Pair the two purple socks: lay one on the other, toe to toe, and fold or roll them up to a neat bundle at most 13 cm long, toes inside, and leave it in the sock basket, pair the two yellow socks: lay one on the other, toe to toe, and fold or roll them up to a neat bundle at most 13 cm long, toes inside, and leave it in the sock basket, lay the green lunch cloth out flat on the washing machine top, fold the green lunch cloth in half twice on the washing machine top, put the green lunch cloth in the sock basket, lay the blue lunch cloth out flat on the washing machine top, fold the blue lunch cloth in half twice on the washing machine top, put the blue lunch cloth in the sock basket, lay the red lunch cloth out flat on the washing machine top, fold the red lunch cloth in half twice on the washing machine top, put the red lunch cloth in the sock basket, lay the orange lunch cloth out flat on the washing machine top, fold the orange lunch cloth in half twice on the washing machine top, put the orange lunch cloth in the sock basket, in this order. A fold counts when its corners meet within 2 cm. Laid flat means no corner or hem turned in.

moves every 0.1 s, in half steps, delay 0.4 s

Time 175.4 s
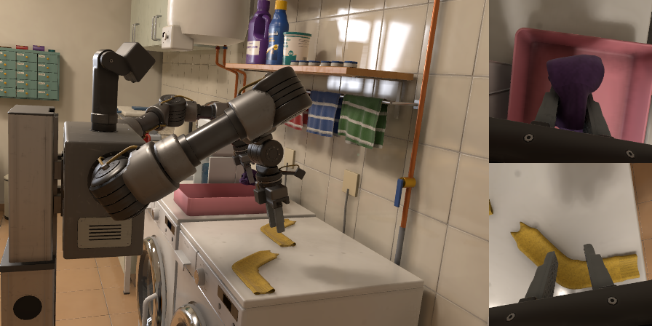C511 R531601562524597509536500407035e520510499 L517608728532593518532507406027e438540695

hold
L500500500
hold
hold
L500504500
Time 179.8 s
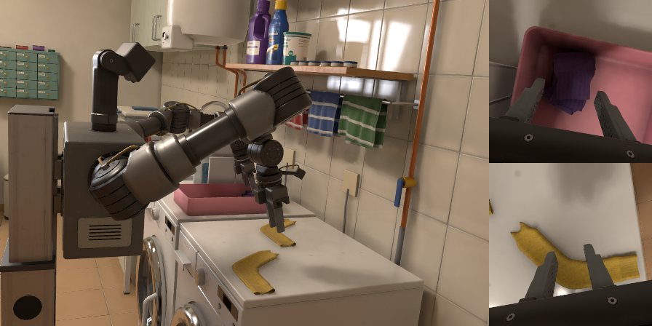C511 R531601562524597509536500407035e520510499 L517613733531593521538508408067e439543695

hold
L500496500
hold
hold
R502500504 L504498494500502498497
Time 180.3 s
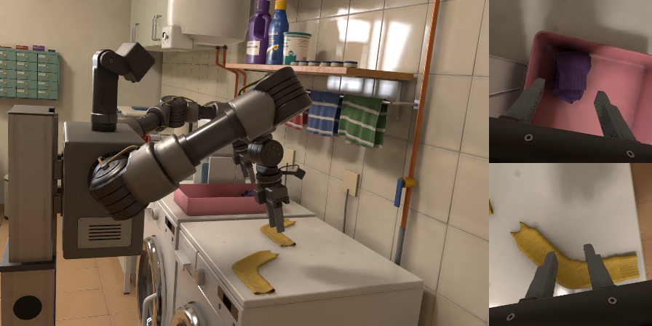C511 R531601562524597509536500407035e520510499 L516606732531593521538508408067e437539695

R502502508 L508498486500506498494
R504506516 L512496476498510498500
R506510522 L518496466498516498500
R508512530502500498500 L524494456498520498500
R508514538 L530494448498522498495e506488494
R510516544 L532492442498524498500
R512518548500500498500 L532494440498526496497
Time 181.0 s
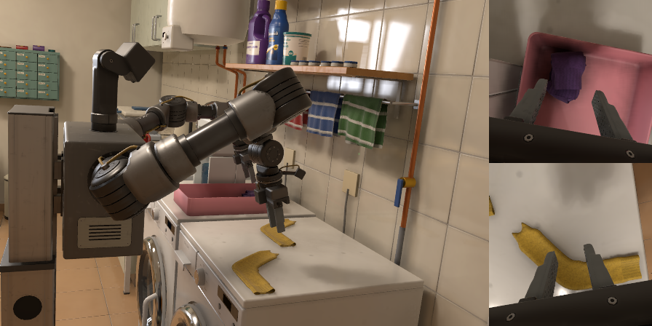C511 R532602563524597509536500407035e520510501 L517605729532593519534507406061e437539695

R514522554 L534496438498528496500
R514522558502500496500 L534496440498528498500
R514522560 L534496442496528498500
R516522560502500496500e488518556 L532498446496526498496
R516524562 L530502448498524498500
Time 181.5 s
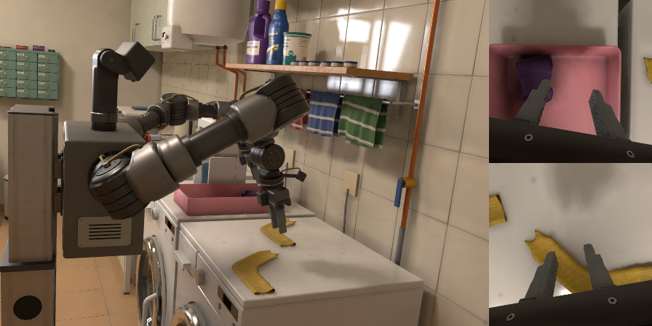C511 R535606574525596510536500407035e521515513 L525604715538592510513505401053e439537694

R517524564502500496500 L532508450498524498500
R517524564 L534516450498524498500
R516524562502500496500 L538524448498526498496
R516522560 L540532446496528498500
R514522560502500496500 L540536444496528498500
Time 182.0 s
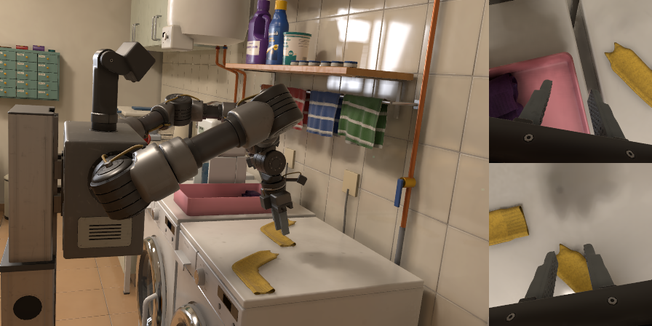C511 R539612590527596510536500407035e519521528 L533603701541591499490504401049e445537690

R514520556 L540538448498528500500
R512520552 L538540450498528500496
R512516546502500498500 L536538452498526498500
R510516540502500496500 L532538456498522498500
R508512534 L528532464498518498500
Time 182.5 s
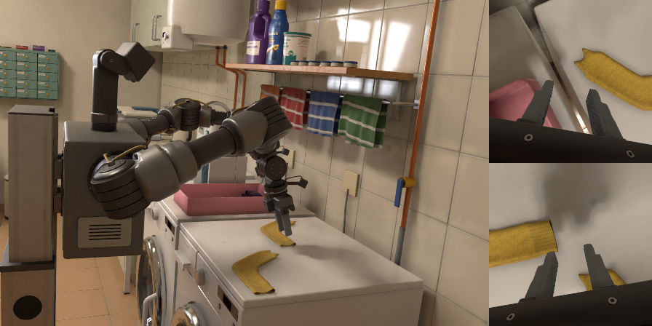C511 R542617604530595511536500407035e515528540 L542610689540591488469501405045e452541687

R506510528 L524528468498516498496
R506506520e492520516 L518520478500512498500
R504504510e500518506 L512514486500508500500
R502502504
R500500502 L500502496
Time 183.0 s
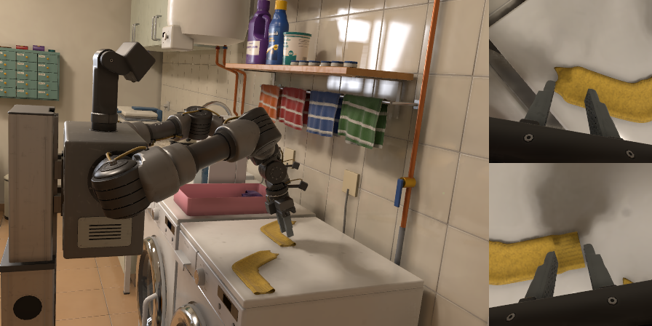C511 R546622616532594512536500407035e509537552 L551620677537590478449500414037e464548678

L498500500
hold
hold
R500504500 L500504498
R500510500 L500510498
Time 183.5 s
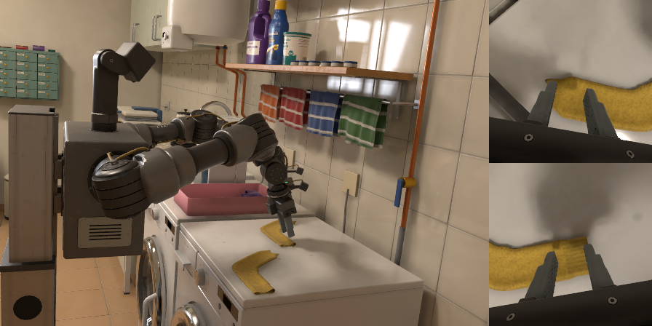C511 R546623619532594512536500407035e509539553 L553623674536590476444500417037e466549676

R500516500 L500516500
R500522500 L500522502
R500524500 L500524500
R500524500 L500524498
R498520498 L500518498
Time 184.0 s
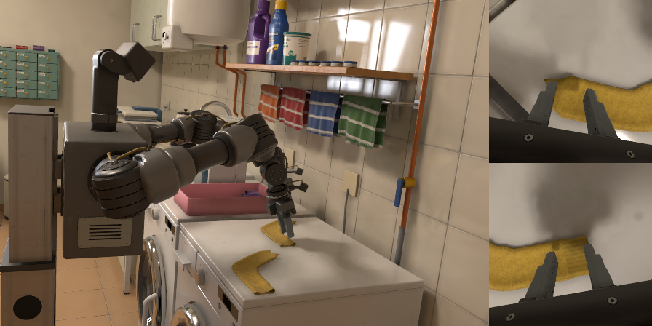C511 R546624619532594512536500407035e509540554 L553624674536590476445500417037e466550676

R498514498 L500514500
L500506500
R500504500500500500492 L498504500500500500490
L500504500500500500490
R500504502500500500490 L498504498500500500490
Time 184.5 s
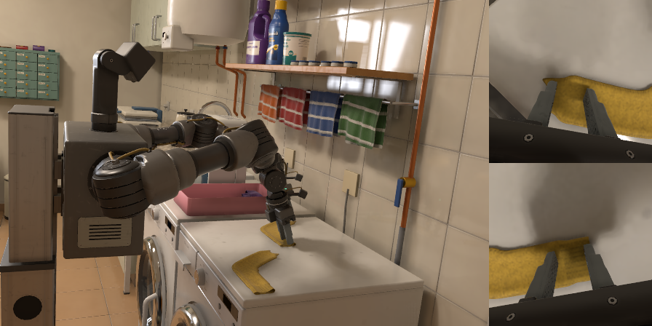C511 R546630619532594512536500407035e510544554 L553630674536590476445500417037e467553676

R498504504500500500494 L498504496
R498504506500500500490 L496504496500500500490
R498504508 L496504494500500500490
R498504508500500500495 L496504494500500500493
R498504510 L496504492
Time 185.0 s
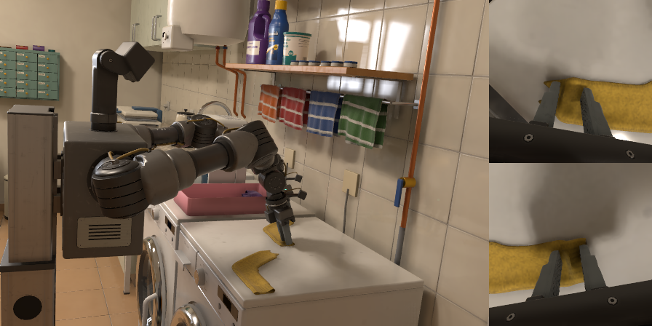C511 R546630619532594512536500407025e510544554 L553630673537590475445500417027e467553677

R498504508500500502497 L496504494500500502497
R498504508 L496504494
R498504508500500500495 L496504494500500502495
R498504506
R498504504 L498504498500500500500
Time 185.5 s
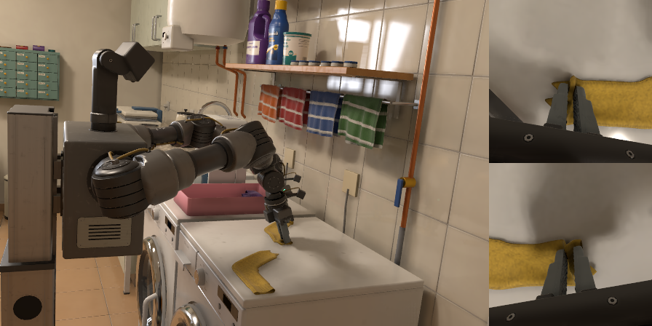C511 R545630620532594512536500407010e509544556 L552630672537590475445500417010e465553678

L498504498
hold
hold
hold
R498498502 L498496500
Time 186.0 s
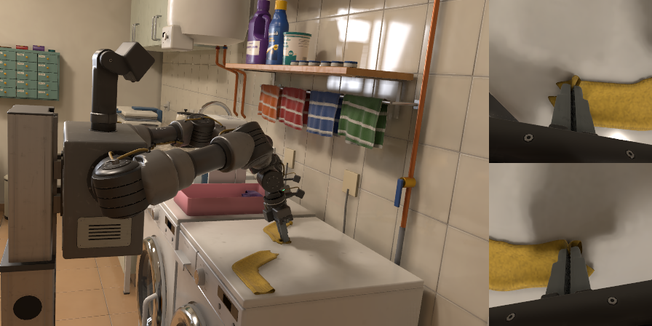C511 R545630622532594512536500407003e507545557 L551630671537590476445500417003e464553679

R494488504 L494488502
R488474506 L490474502
R484458506 L484460502
R480448506 L482448502
R480444504 L478444500
R480446502 L480444498
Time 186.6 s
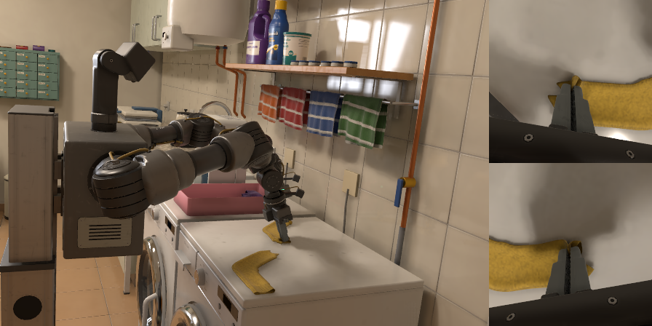C511 R544629623532594512536500407003e507543557 L550628671536590476445500417003e463551680

R480446498 L480446496
R482446488 L482446486
R484444474 L484444474
R486450462 L484450464
R484462452 L484460454
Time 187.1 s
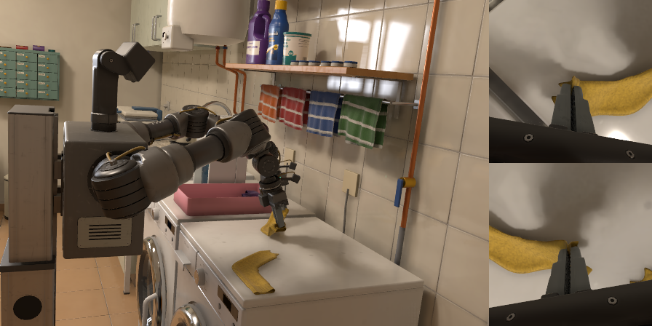C511 R539616624532594512536500407003e504534556 L546616671537590476445500417003e457543683

R482478444 L484476446e490478500
R480492438498500502500 L480492440
R477500428498500504500e530472440 L477500430500500502500
R475500418498500506500e527466432 L475502420502500502500
R471500408498500506500e527470426 L473500408502500504500
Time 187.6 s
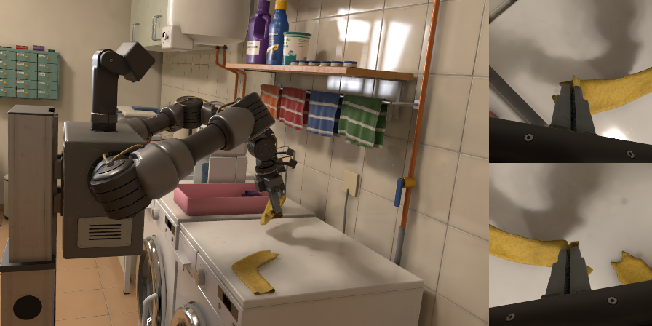C511 R535604616532594513536500407003e508524546 L541604663537590476445500417003e453536684

R469502400496500508500e529478422 L471498402502500504500
R469502394496500508500 L469500398502500504500
R469500390496500508500 L469500394502500504500
R469502388496500508500 L469502392502502504500
R469502390496500510500 L471500392502502504500
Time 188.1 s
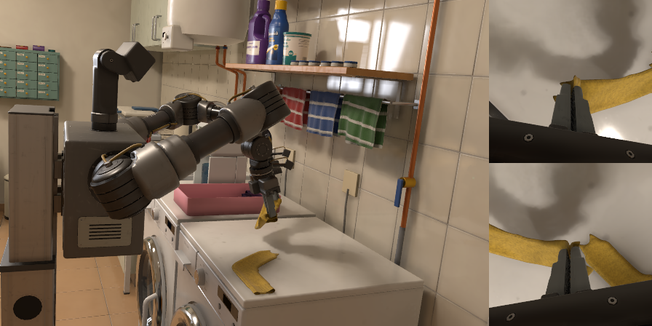C511 R529603596530595512536500407003e516517528 L535603643535591477445500417003e454534682

R469502392496500510500 L471500394502500504500
R471502396494500508500e509490414 L473500398502500504500e542478442
R475502402494500508500e503490420 L475502406502500504500
R477502410496500508500 L477500414502500504500
R479502418 L479500422502500504500
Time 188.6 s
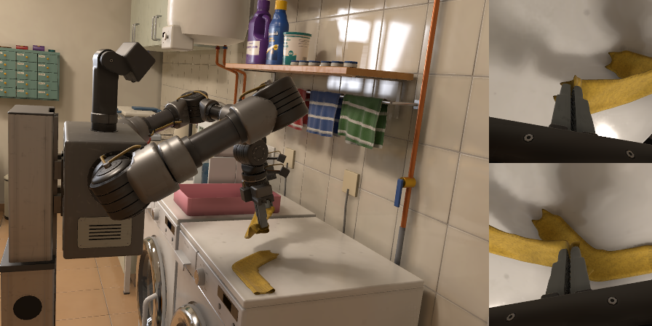C511 R521604568523597510536501407003e522514505 L528604617532592479444500417003e463531673

R483502430496502506500 L483502432
R488500446 L490502446500500502500
R492502460 L494502462500500502500
R496506472 L498504474
R498512480 L498510482
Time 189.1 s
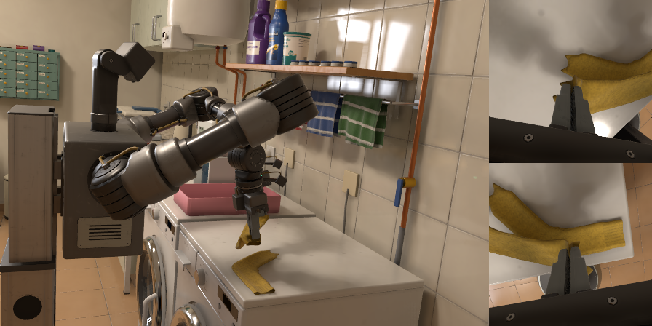C511 R515604545518598508537500407003e523513486 L522604594529594481445500417003e472527658

R500518486 L500518486
R500524490 L500524490
R500526490 L500528490
R502528490 L502528492
R506528492 L506530492
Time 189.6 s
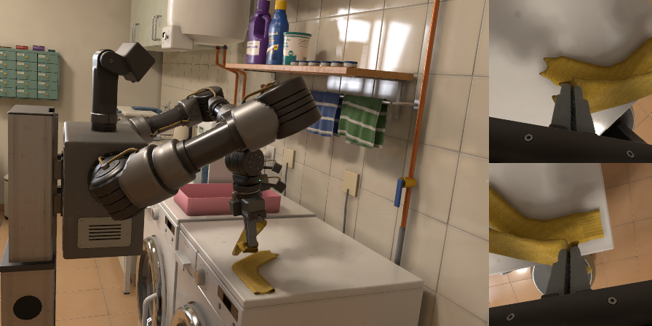C511 R514605537516598506536500407003e523514480 L521605586528594481445500417003e475527653

R512530494e512522498 L512530494
R518532496e514524496 L518530496
R522532498e514526496 L522532498
R522532500 L522532500
R522532500 L520532500
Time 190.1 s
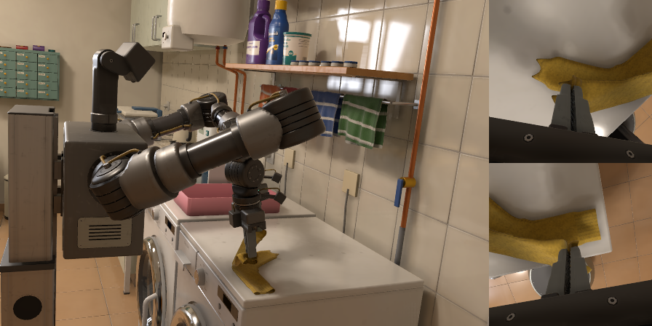C511 R514613534516598506536500407003e526521480 L522612584528594481445500417003e478532651

R518532500 L518532500
R514534498 L514534500
R512534498 L512536498
R510534498 L510534498
R508528500 L508528498
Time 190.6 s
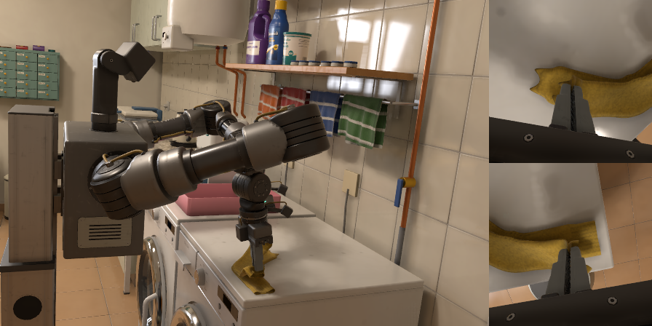C511 R520621534516599506536500407003e530528479 L527621583528594481445500417003e482539649

R504520498 L506518500
R502510500
L500504500
hold
hold
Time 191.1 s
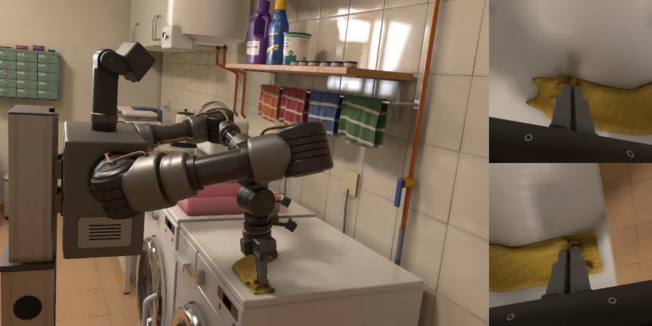C511 R523629534516598506536500407003e532534479 L530628583528594481445500417003e483544648

hold
R500502500
R500504500500500500510 L500504502500500500510
R502504498500500500505 L502504502500500500506
R502504496500500500512 L502504504500500500509
R504504494 L504502506
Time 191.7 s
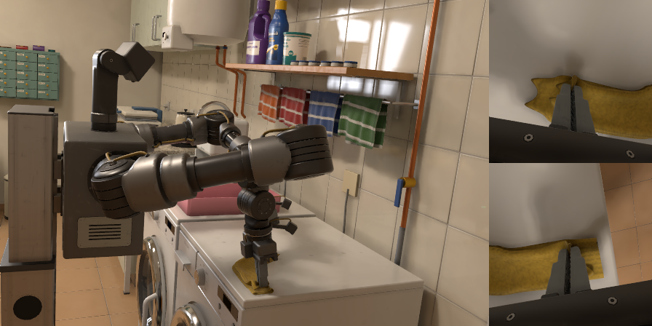C511 R523630534517598506536500407003e532535479 L530629583528594481445500417003e484545648

R504504490500500502508 L506502508500500500516
R504502488 L508504510
R504502488500500500507 L508504510500500500508
R504502488 L508502512
R504502490500500500508 L506502510500500500507
